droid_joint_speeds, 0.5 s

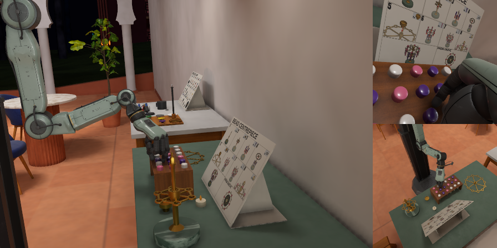R joints -2 -4 113 -27 -83 45, 521 -63 137, 0 0 -100, 69 -72 0, 20, tips 19 29 149, 20 83 150, 8 53 90, -14 48 79. Torso joints 730. Camera 400 -1418 594, 17 96 -23, 98 -19 -5

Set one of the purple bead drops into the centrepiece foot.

[0.00, 0.00, 0.00, 0.00, 0.00, 0.00, 0.94, 0.000, 0.019, 0.000, 0.002, -0.016, 0.000, 0.000, 0.000, 0.000, 0.000, 0.000, 0.000, 0.000]
